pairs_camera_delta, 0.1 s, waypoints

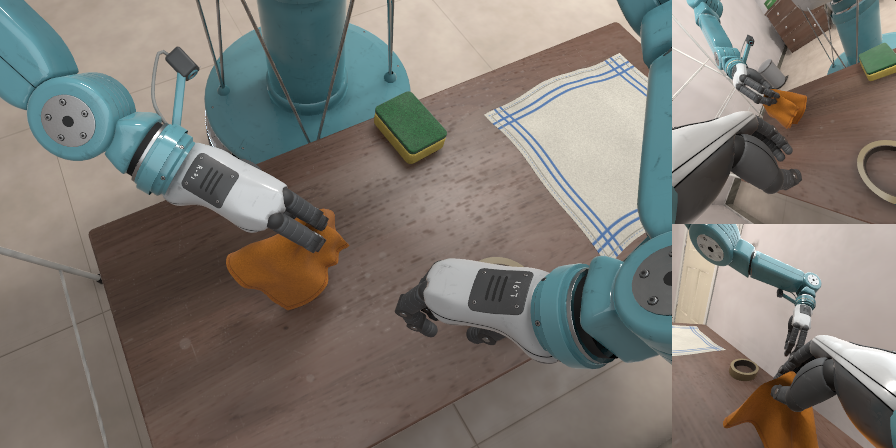R -28 -1 512, 54 32 78, 67 40 -63, 1, tips 15 40 123, 21 55 124, 4 57 124. L 109 93 465, 3 48 88, 92 33 -21, 24, tips 15 -27 124, 21 -67 125, 4 -67 125. Camera 1099, 0 -46 -89

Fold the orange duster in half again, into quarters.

R: position x=+8 y=+22 z=-19 rotation rx=+3.4 ry=+12.0 rz=-2.7 grip=-1 thumb thumb_x=+1 thumb_y=+6 thumb_z=-2 index index_x=+0 index_y=-4 index_z=-1 middle middle_x=+0 middle_y=-1 middle_z=+0 | L: position x=+38 y=+18 z=-1 rotation rx=+1.1 ry=-2.7 rz=-1.5 grip=-1 thumb thumb_x=+0 thumb_y=+0 thumb_z=+0 index index_x=+0 index_y=+0 index_z=+0 middle middle_x=+0 middle_y=-1 middle_z=+0
